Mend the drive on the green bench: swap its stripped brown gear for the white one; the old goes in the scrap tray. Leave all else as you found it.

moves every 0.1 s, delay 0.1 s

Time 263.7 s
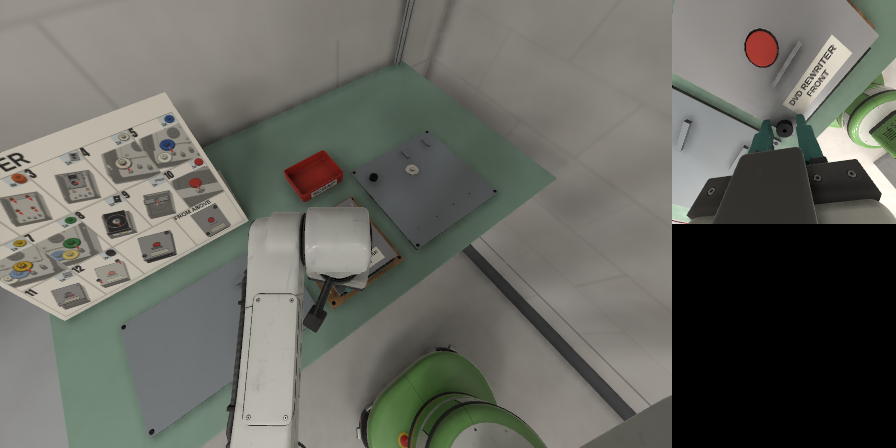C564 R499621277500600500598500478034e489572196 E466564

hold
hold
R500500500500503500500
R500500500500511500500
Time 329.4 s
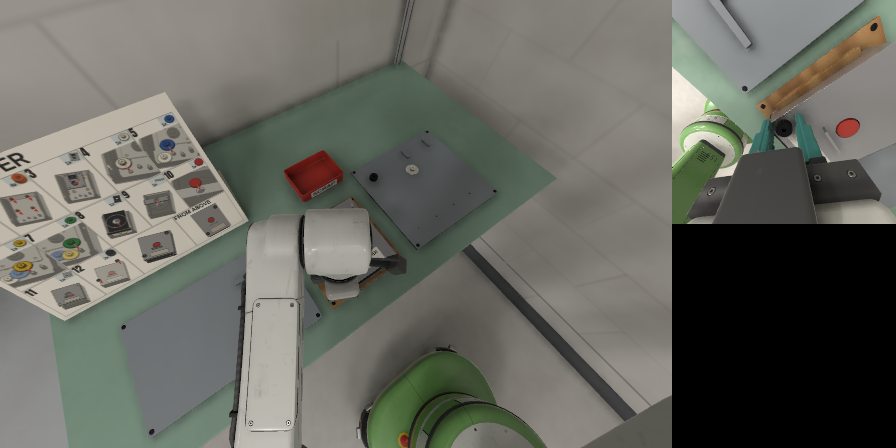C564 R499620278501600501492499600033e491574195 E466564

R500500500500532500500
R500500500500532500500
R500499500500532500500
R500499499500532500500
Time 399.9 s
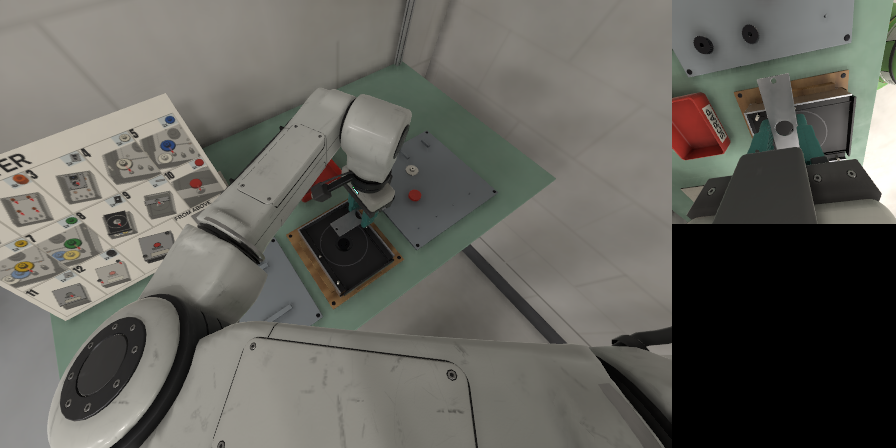C564 R513615314499600500555500416035e466550248 E466564

R528502539501500500500e513507548
R528501539e516506547
R528501538e518504545
R527503538e520503544
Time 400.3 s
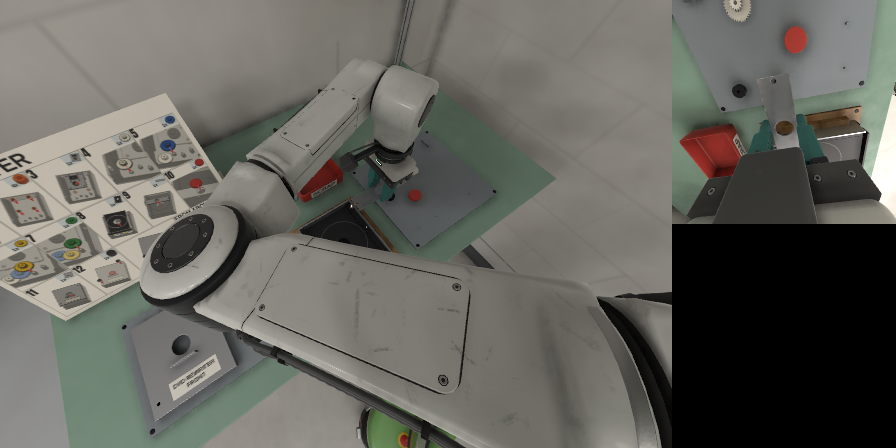C564 R525615331499600500555501416035e471552269 E466564

R527503539
R527502538
R528502538
R528502539
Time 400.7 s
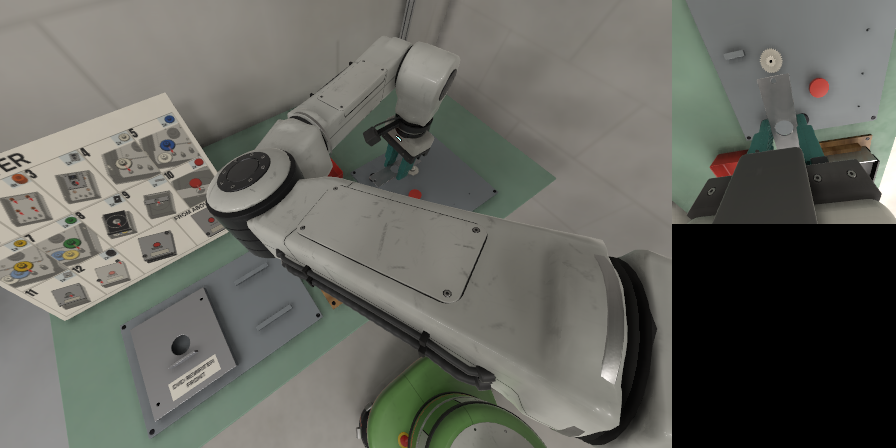C564 R537616346499600500555500416035e480553286 E466564

R528501540
R527500539e531494536
R527500538e532493533
R525501535e531495529
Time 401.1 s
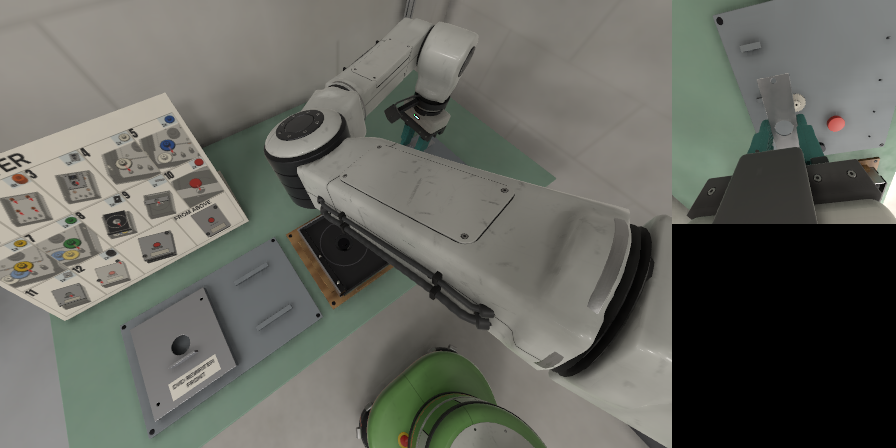C564 R548617363499600500555500416035e493553302 E466564

R522504531e529498524
R515510522
R510516514
R505519506
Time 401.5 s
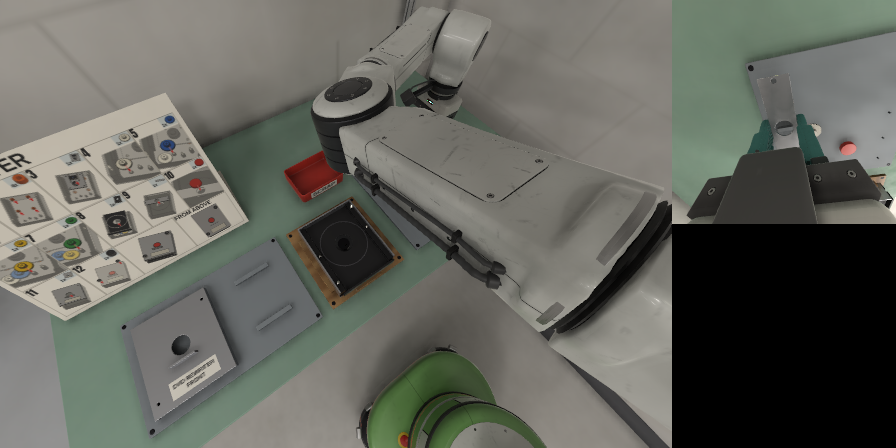C564 R557619375499600500555500416035e505552312 E466564

R501517501
R499514499
R499511500
R500506500
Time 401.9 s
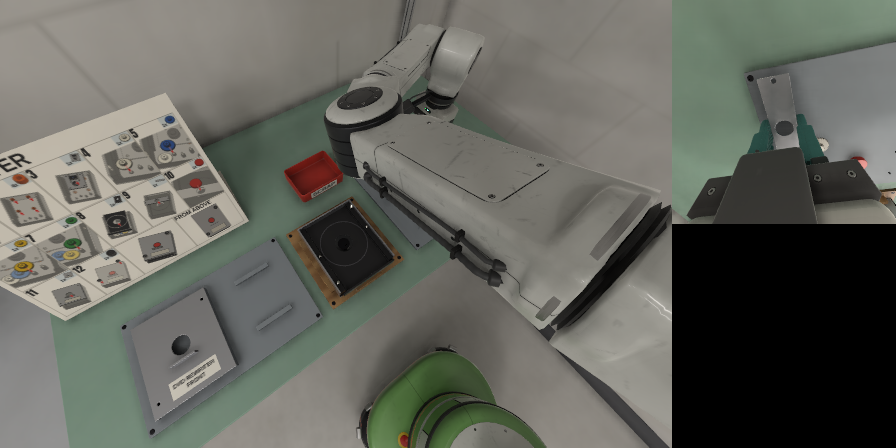C564 R559627377499600501555501416035e508556312 E466564

hold
hold
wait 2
R500500500
R500501500
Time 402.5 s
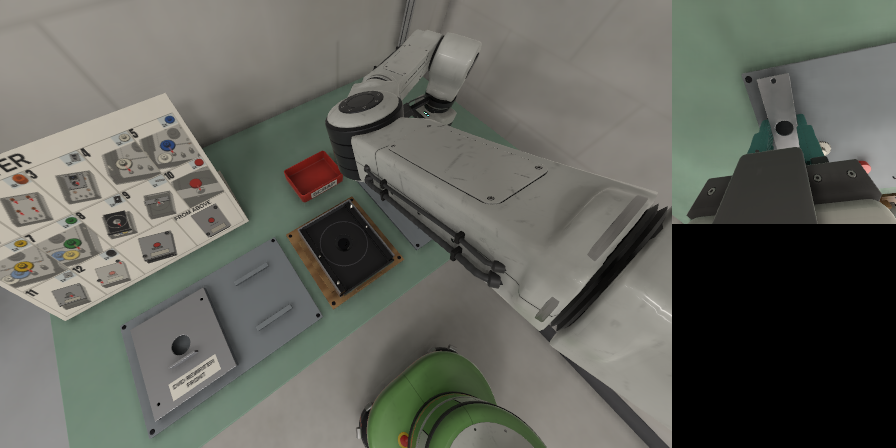C564 R559628377499600501555501416035e509556312 E466564

R500502499
hold
R499501500
R499501501
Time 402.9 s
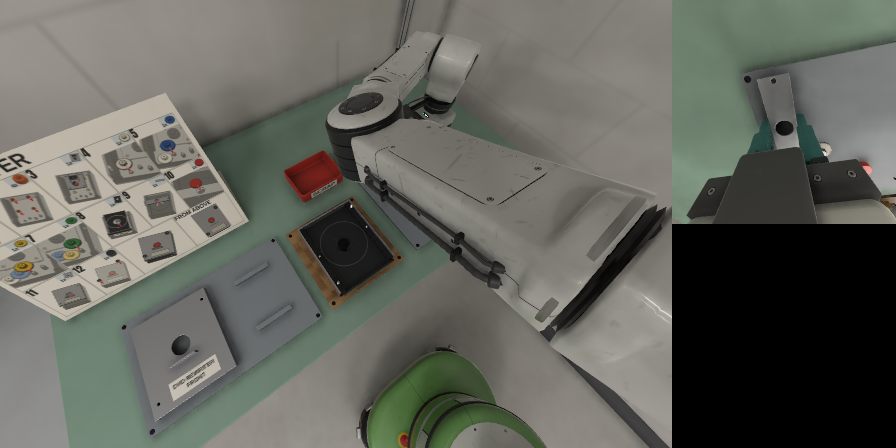C564 R559629377499600501555501416035e509557312 E466564

R500502500
hold
R501502499
hold
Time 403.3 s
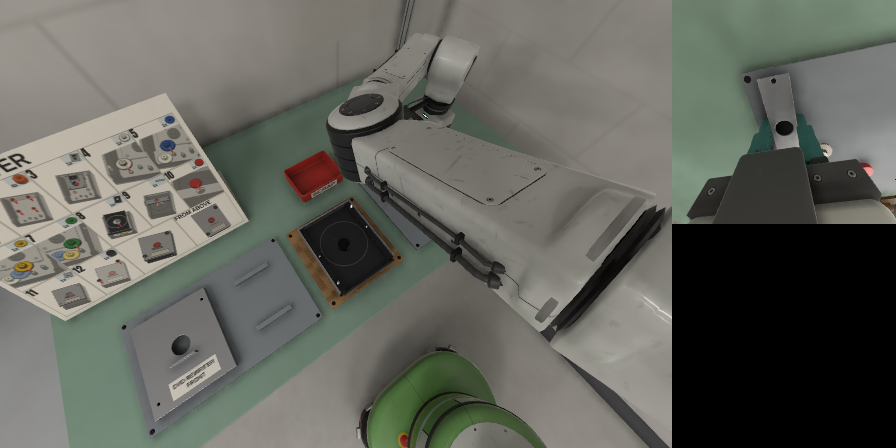C564 R558630377499600501555501416035e509557312 E466564

R500502500
hold
R500502500
hold
